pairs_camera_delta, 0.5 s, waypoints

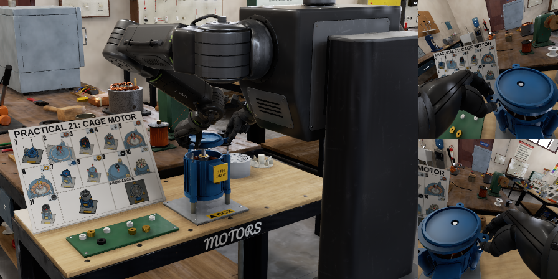R 59 -4 1620, -44 86 25, -12 -33 94, 12, tips 12 26 104, 19 53 106, 5 49 104, -9 36 47, -18 35 43. L -49 16 1549, 15 75 64, 89 18 -42, 13, tips 12 -26 104, 19 -53 106, 5 -51 105, -9 -36 47, -18 -35 43. Base. Camera 1412, -1 -96 -27

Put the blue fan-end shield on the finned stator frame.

R: position x=+1 y=+14 z=+4 rotation rx=+0.1 ry=-0.1 rz=+0.0 grip=-11 thumb thumb_x=-1 thumb_y=+25 thumb_z=-11 index index_x=-2 index_y=-19 index_z=-8 middle middle_x=+0 middle_y=-8 middle_z=-4 ring ring_x=+0 ring_y=+0 ring_z=+0 little little_x=+0 little_y=+0 little_z=+0 | L: position x=+0 y=+14 z=+3 rotation rx=+0.1 ry=+0.1 rz=+0.1 grip=-13 thumb thumb_x=+1 thumb_y=-24 thumb_z=-10 index index_x=-1 index_y=+16 index_z=-6 middle middle_x=+0 middle_y=+11 middle_z=-5 ring ring_x=+0 ring_y=+1 ring_z=+0 little little_x=+0 little_y=+1 little_z=+0 | base forward=+0 left=+0 turn_left=+0.0
